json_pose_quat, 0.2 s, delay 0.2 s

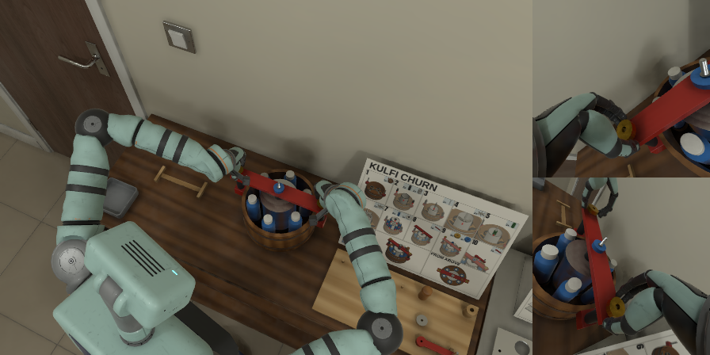R 590 -88 210, 0 -2 -100, 60 80 -1, 36, tips 13 15 105, 18 63 106, 3 64 106. L 536 161 207, -1 -1 -100, -93 -38 2, 36, tips 13 -15 105, 18 -64 106, 4 -64 106. Base. Camera 64 -360 1352, 38 33 -86, 61 -79 -4
{"right": {"position": [0.590, -0.088, 0.210], "rotation": [0.002, 0.314, 0.949, -0.007], "gripper": 0.036, "thumb": [0.013, 0.015, 0.105], "index": [0.018, 0.063, 0.106], "middle": [0.003, 0.064, 0.106]}, "left": {"position": [0.536, 0.161, 0.207], "rotation": [0.009, 0.830, -0.558, -0.002], "gripper": 0.036, "thumb": [0.013, -0.015, 0.105], "index": [0.018, -0.064, 0.106], "middle": [0.004, -0.064, 0.106]}, "base": [0.000, 0.000, 0.000]}

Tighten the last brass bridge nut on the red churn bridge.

{"right": {"position": [0.592, -0.089, 0.209], "rotation": [-0.001, -0.121, 0.993, -0.002], "thumb": [0.012, 0.015, 0.105], "index": [0.018, 0.064, 0.106]}, "left": {"rotation": [0.002, 0.988, -0.155, -0.005]}}
